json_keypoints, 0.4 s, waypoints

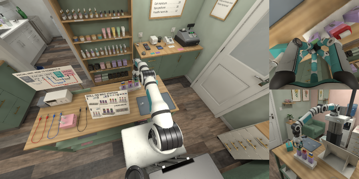R 779 -52 175, -7 -1 -100, 99 9 -7, 17, tips 0 -17 142, 26 -7 146, 9 13 142, -9 13 142, -25 -6 146. Base. Head -14 53. Camera 17 168 1002, 58 -15 -80, -25 -97 0
{"arm": {"points": [787.3, -51.2, 294.2, 760.5, -54.1, 175.9, 797.3, -50.7, 173.2], "thumb": [0.0, -17.2, 141.9], "index": [26.0, -7.0, 145.9], "middle": [9.0, 13.4, 141.8], "ring": [-9.1, 13.4, 142.0], "little": [-24.9, -6.4, 145.8]}, "base": [0.0, 0.0, 0.000], "head": [-0.249, 0.920]}

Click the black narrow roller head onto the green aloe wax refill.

{"arm": {"points": [787.9, -51.4, 291.1, 768.3, -53.6, 172.2, 790.5, -51.5, 170.6], "thumb": [0.0, -12.4, 138.9], "index": [3.8, -1.8, 134.5], "middle": [5.3, 4.3, 136.7], "ring": [-6.1, 3.5, 137.0], "little": [-3.0, -0.7, 134.0]}, "base": [-0.2, 0.2, 0.000]}
